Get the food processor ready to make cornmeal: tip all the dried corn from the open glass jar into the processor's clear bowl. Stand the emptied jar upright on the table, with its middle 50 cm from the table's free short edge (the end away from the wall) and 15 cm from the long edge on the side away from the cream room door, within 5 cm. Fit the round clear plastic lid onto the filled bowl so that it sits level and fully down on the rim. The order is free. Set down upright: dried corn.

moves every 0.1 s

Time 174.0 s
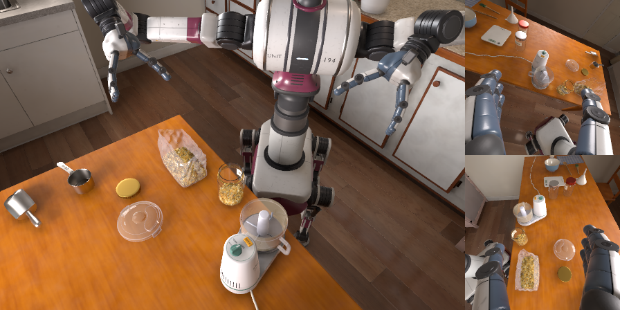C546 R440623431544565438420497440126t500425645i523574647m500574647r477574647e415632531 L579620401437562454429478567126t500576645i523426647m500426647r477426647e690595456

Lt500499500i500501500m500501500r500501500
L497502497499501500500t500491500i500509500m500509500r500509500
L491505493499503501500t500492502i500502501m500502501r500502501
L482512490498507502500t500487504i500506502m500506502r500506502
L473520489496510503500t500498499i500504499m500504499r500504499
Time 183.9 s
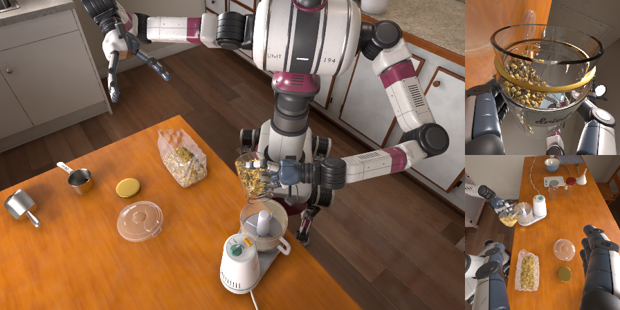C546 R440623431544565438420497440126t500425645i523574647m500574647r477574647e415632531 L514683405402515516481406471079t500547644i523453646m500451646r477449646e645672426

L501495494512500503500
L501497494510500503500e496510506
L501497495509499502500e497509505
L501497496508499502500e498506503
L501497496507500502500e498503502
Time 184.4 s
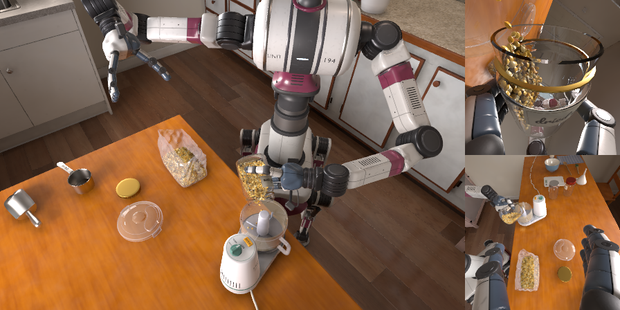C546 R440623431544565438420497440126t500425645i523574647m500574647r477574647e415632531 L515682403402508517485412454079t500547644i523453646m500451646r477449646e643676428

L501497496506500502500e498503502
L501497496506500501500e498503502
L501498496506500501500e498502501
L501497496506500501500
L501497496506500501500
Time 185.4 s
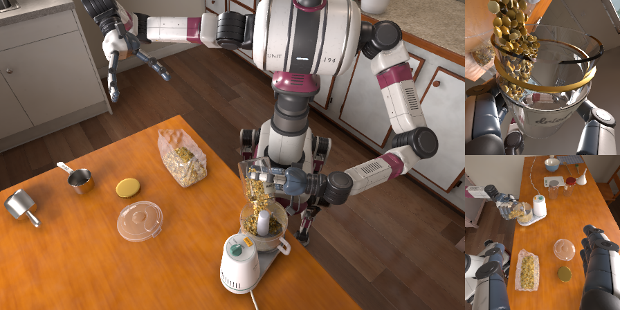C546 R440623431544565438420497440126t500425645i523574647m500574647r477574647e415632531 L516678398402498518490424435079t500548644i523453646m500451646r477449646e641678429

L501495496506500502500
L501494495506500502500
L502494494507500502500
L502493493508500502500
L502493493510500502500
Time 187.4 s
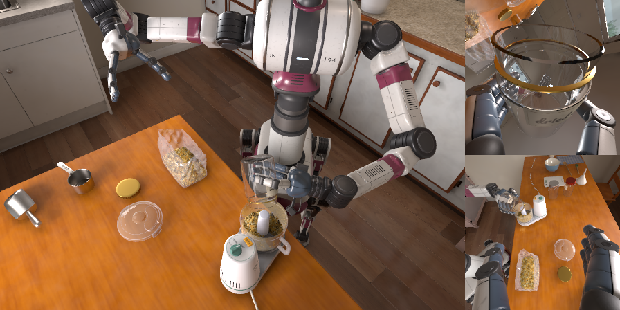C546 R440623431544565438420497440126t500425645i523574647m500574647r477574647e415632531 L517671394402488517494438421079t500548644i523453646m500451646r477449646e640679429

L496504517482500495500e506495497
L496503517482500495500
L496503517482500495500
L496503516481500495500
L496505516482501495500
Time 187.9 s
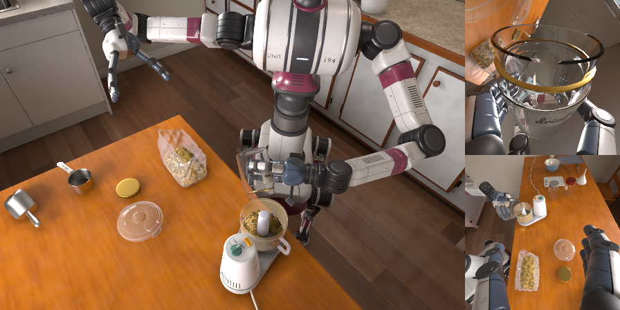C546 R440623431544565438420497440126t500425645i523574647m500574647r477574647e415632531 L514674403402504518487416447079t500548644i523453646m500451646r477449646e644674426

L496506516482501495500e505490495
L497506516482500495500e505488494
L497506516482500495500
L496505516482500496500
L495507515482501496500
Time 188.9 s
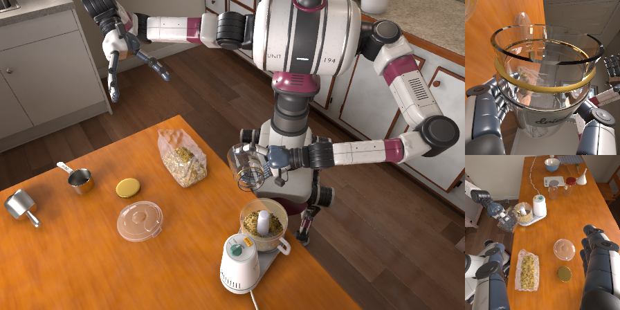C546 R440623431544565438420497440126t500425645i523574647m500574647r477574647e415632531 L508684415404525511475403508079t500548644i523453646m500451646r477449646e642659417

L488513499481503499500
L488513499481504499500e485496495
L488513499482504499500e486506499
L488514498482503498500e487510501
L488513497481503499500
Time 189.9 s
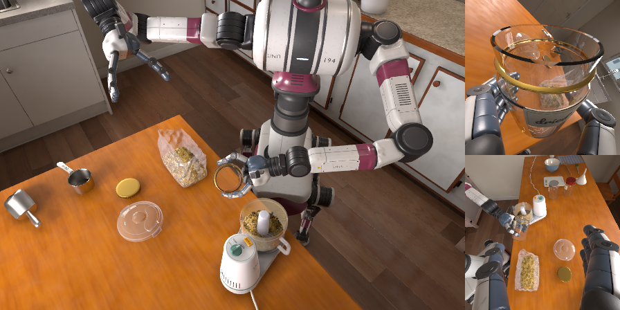C546 R440623431544565438420497440126t500425645i523574647m500574647r477574647e415632531 L494699413406534502477433571079t500548644i523453646m500451646r477449646e627665417

L488513497482503499500
L488513498482503499500
L488513498482502499500
L488514498482502499500
L489514498481503499500
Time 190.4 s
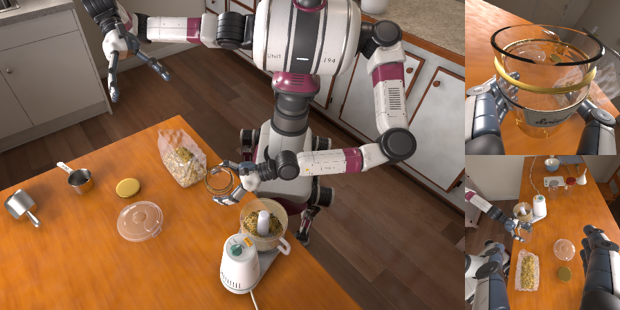C546 R440623431544565438420497440126t500425645i523574647m500574647r477574647e415632531 L487707411407536495481465592079t500548644i523453646m500451646r477449646e620672420

L489514498481503499500
L489514498482503499500
L489514499482503499500
L491514499484502499500
L493514499488502499500
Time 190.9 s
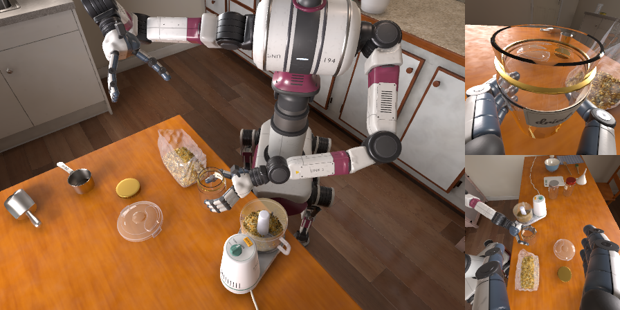C546 R440623431544565438420497440126t500425645i523574647m500574647r477574647e415632531 L482714410407535489486494599079t500548644i523453646m500451646r477449646e614679425

L496513500493501499500e495511510
L499511501497500500500e497511510
L500508500499500500500e499508507
L500504500
hold
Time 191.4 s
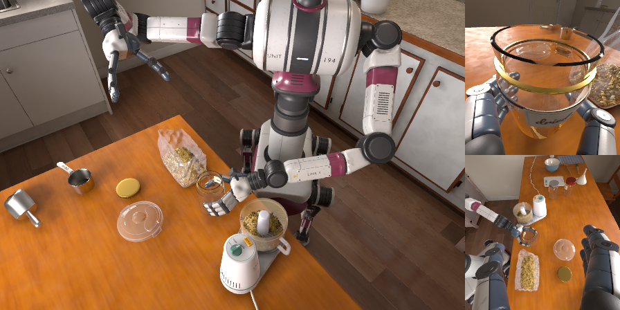C546 R440623431544565438420497440126t500425645i523574647m500574647r477574647e415632531 L480720410407535488487501599079t500548644i523454646m500451646r477449646e612683429

hold
L500500500t500479499i500514500m500514500r500514500
Lt500493500i500505500m500505500r500505500
Lt500501500i500499500m500499500r500499500
Lt500502500i500498500m500498500r500498500
Lt500502500i500497500m500497500r500497500
Lt500503500i500496500m500496500r500496500
Lt500513500i500488500m500489500r500489500
Li500488500r500491500
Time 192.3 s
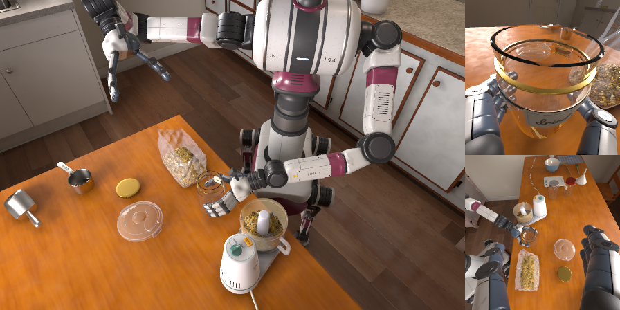C546 R440623431544565438420497440126t500425645i523574647m500574647r477574647e415632531 L480719410407535488487501599092t500554644i523447647m500445647r477442647e612683429

Lr500496500
Lt500505500m500498500
hold
hold
hold
hold
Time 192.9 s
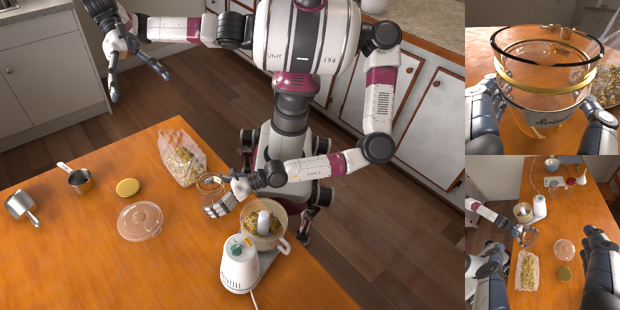C546 R440623431544565438420497440126t500425645i523574647m500574647r477574647e415632531 L480720410407535488487501599108t500564644i523438647m500438646r477438647e612683429

L501500500
L507498501
L514495502e516506504
L526492504
L537490507
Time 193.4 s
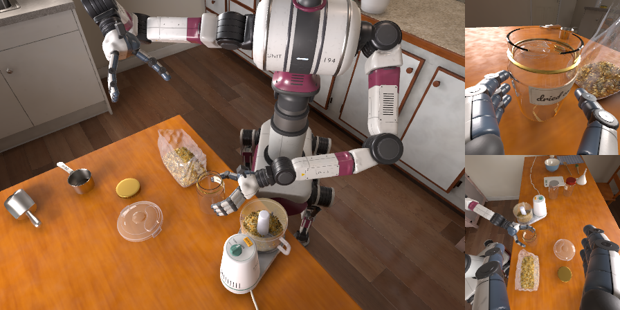C546 R440623431544565438420497440126t500425645i523574647m500574647r477574647e415632531 L487718411407535488487501599109t500564644i523438647m500438646r477438647e619685430

L546491510
L550494514
L549499518
L544503519
L532506516501501501500
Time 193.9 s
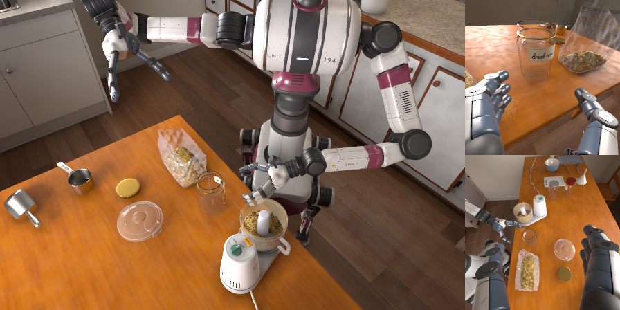C546 R440623431544565438420497440126t500425645i523574647m500574647r477574647e415632531 L513716420407535487487501599109t500564644i523438647m500438646r477438647e644687437

L520506512
L509504506
hold
L500500500500500500500
L500500500
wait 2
Rt500495498i500505498m500505498r500505498
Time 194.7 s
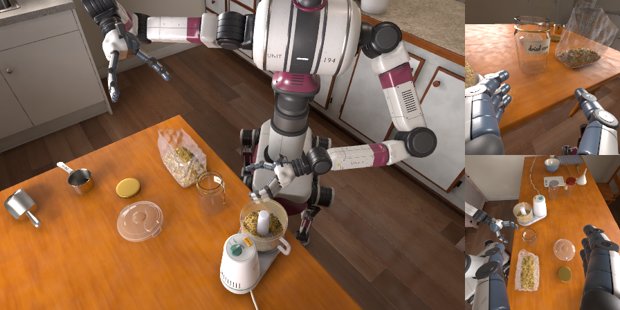C546 R440623431544565438420497440126t500425645i523574647m500574647r477574647e415632531 L517717423407534488487500599109t500564644i523438647m500438646r477438647e649687440

Rt500486491i500515492m500515492r500515492
Rt500478484i500523486m500523486r500523486
Rt500477482i500522485m500522485r500522485
Ri500516488m500516488r500516488
hold
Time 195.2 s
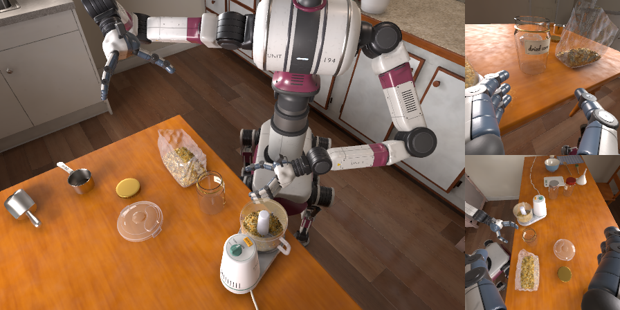C546 R440623431544565438420497440126t500402629i523599631m500599631r477599631e415632531 L517717422407534488487500599109t500564644i523438647m500438646r477438647e649687440

hold
hold
R499507497501501500500t500505504i500495503m500495503r500495503
R498515493501503501500t500506505i500494504m500494504r500494504
R495526487502506501500i500494504m500494504r500494504
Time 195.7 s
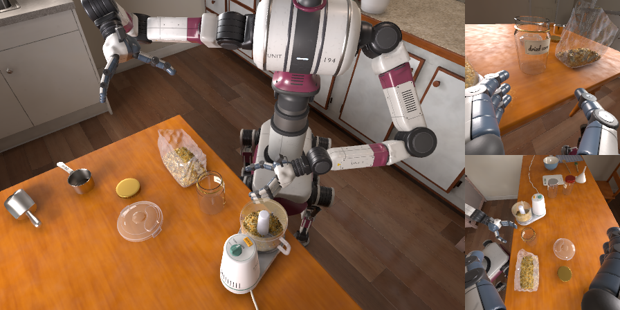C546 R439626430542566438419498442126t500401628i523598632m500598632r477598632e416633531 L517717422407534488487500599109t500564644i523438647m500438646r477438647e649687440

R493536482503509502500t500502502i500499501m500499501r500499501
R493543479503510502500t500504503i500498502m500498502r500498502
R492546478503510502500t500502502i500497501m500497501r500497501
R492547478504511502500t500504503i500498501m500498501r500498501
R492548477504511503500t500510507i500495503m500495503r500495503
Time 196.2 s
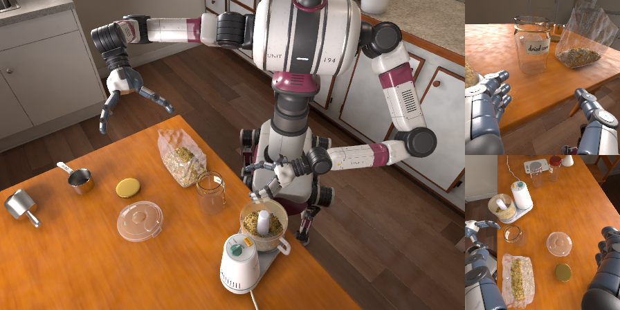C546 R435649419529571436410498457126t500405632i523593634m500593634r477593634e415633531 L517717423407534488487500599109t500564644i523438647m500438646r477438647e649687440

R492548477504511503500t500502502i500499500m500499500r500499500
R492547477503511503500t500498499i500500499m500500499r500500499
R492547478503511503500
R492548478503511502500
R492548478504511502500
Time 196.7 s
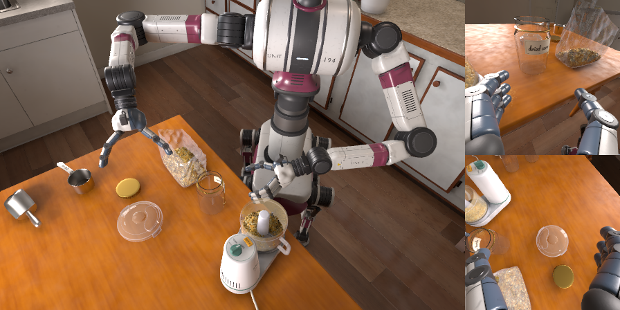C546 R431674407514577437403497475126t500406633i523592635m500592635r477592635e414628522 L517717423407534488487500599109t500564644i523438647m500438646r477438647e649687440

R492548478504511503500
R493548479503511503500
R493548479503511503500
R493547481503510502500
R494545482502508502500
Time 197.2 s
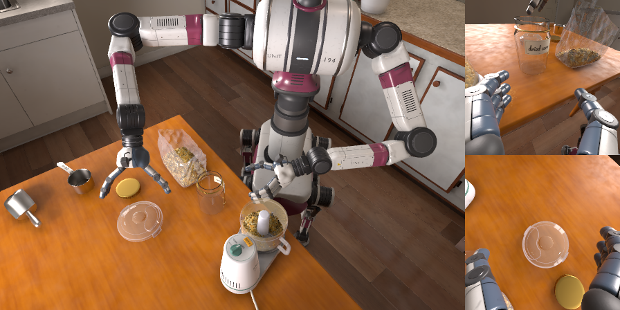C546 R427700396499581442400494493126t500406633i523592635m500592635r477592635e414623502 L517717422407534488487500599109t500564644i523438647m500438646r477438647e649687440

R495539486501505501500
R496532489501503501500
R497521493
R499512496
R499505499
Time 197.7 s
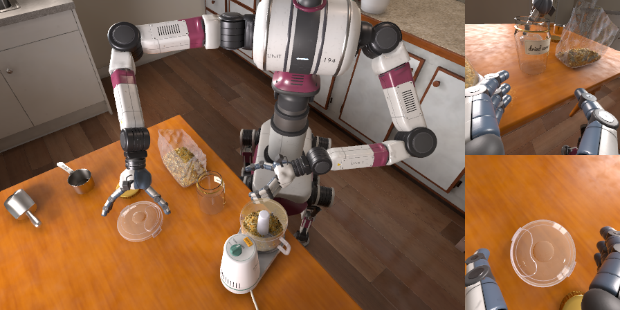C546 R425715391495582444400493498126t500406633i523592635m500592635r477592635e416625490 L517717422407534488487500599109t500564644i523438647m500438646r477438647e649687440

R499502500
hold
hold
R500504500
R500509500
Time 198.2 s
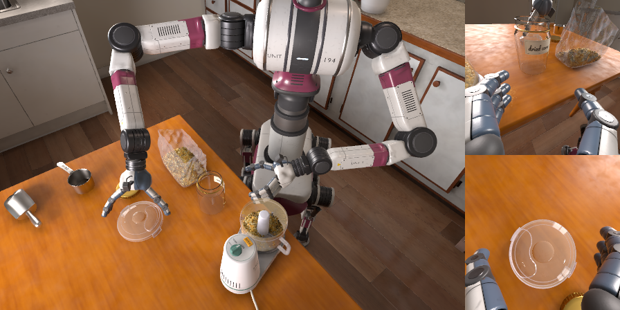C546 R425716391495582443400493498126t500406633i523592635m500592635r477592635e416625490 L517717422407534488487500599109t500564644i523438647m500438646r477438647e649687440

R500515500
R500519500
R500520500
R500517501
R500510500
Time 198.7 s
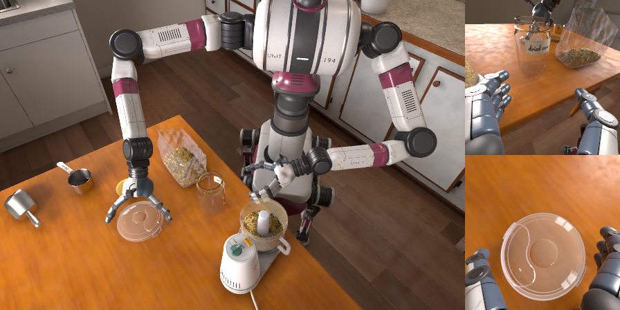C546 R425725391495582443400493498126t500406633i523592635m500592635r477592635e418629486 L517717422407534488487500599109t500564644i523438647m500438646r477438647e649687440

R500505500
hold
R500501500
hold
Rt500510507i500492506m500492506r500492506
Rt500514510i500488509m500488509r500488509
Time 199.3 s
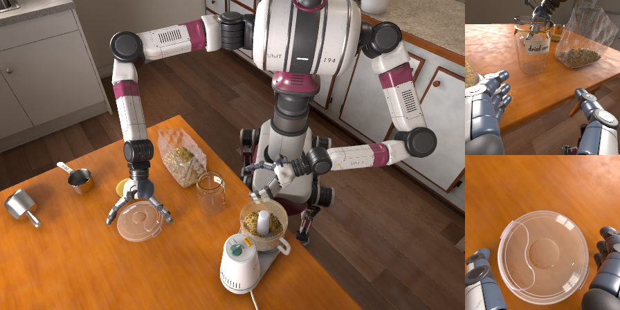C546 R425727391495582443400493498126t500407634i523591635m500591635r477591635e418629485 L517717422407534488487500599109t500564644i523438647m500438646r477438647e649687440

Rt500513509
Rt500512507i500488507m500488507r500488507
Ri500496502m500496502r500496502
Rt500515506i500494502m500494502r500493503
Rt500526508i500490503m500489503r500487504
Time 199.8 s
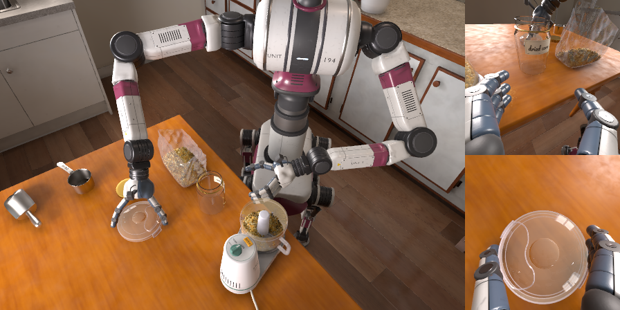C546 R425727391495582443400493498126t500420643i523577645m500579644r477581643e418629485 L517717422407534488487500599109t500564644i523438647m500438646r477438647e649687440

Rt500527508i500489504m500486505r500484506
R500498500t500527508i500489504m500483507r500480508
R500495500t500524507m500481507r500479508
R500489500t500522506i500497501m500481507
R500482500t500518506i500501500m500484506r500484507
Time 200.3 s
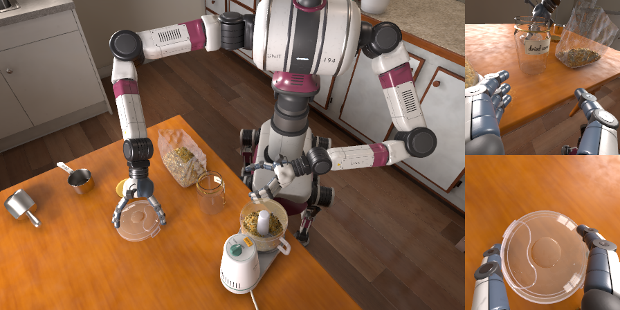C546 R425724391495582443400493498126t500424644i523564649m500580644r477582642e417628486 L517717422407534488487500599109t500564644i523438647m500438646r477438647e649687440

R500481500t500515505i500504499m500485505r500485506
R500486500t500512504i500505499m500487505r500486506
R500492500t500509503i500505498m500490504r500488505
R500496500t500508503i500505498r500489505
Rt500506503i500505498m500493503r500490504
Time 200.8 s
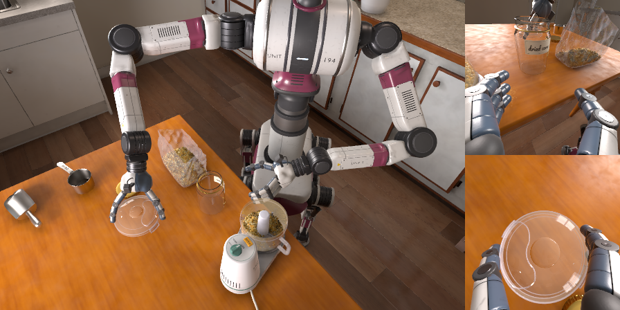C546 R425718391495582443400493498126t500422643i523570647m500579644r477581643e417626489 L517717422407534488487500599109t500564644i523438647m500438646r477438647e649687440

Rt500504502i500505498m500495502r500492503
Rt500504502r500492504
R501496500t500506503
R504490500t500508503m500495502r500492503
R509479500500499500500
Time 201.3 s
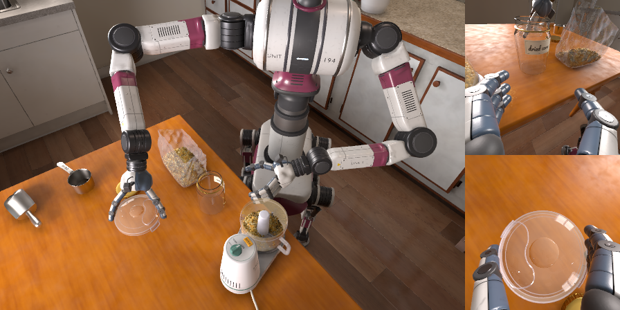C546 R425716391495582443400493498126t500420642i523574646m500578644r477580644e416625490 L517717422407534488487500599109t500564644i523438647m500438646r477438647e649687440

R515468500500498500500
R523462501500498500500t500510505i500498501m500494503r500491504
R530461501499498500500t500514505i500496501m500492503r500489504e498494510
R536464501500498500500t500514506i500496502m500491503
R541469501500497500500t500515506i500496502m500489504r500486506
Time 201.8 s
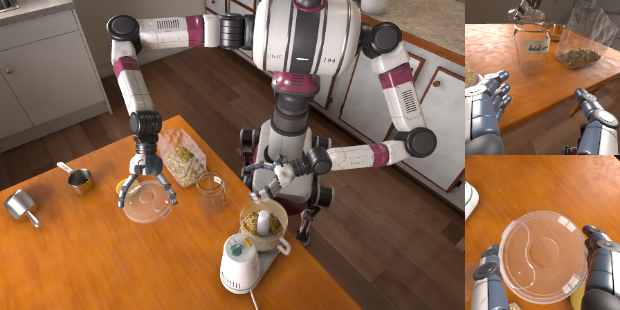C546 R439697392497582443400492495126t500421643i523571647m500578644r477580643e415621495 L517717423407534488487500599109t500564644i523438647m500438646r477438647e649687440

R546474501500497500500t500513505
R548479501500497500500
R550483500500497499500m500490504r500487505
R551487499500497499500t500512505i500501500m500491504
R552490498t500511504m500492503r500489504
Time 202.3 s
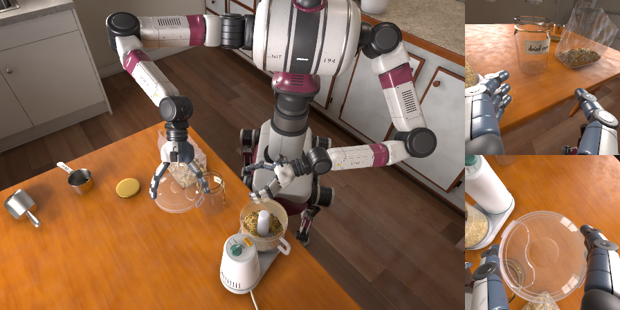C546 R464687392500582442401493490126t500421643i523569648m500577645r477580644e418615486 L517717422407534488487500599109t500564644i523438647m500438646r477438647e649687440

R553492496500498500500t500510504e514494465
R553495495500497500500t500509504i500501499m500493502r500490504e517495463
R552498493499497500500i500501499
R552500491499497499500t500509504
R552502489500497499500i500501500m500494503
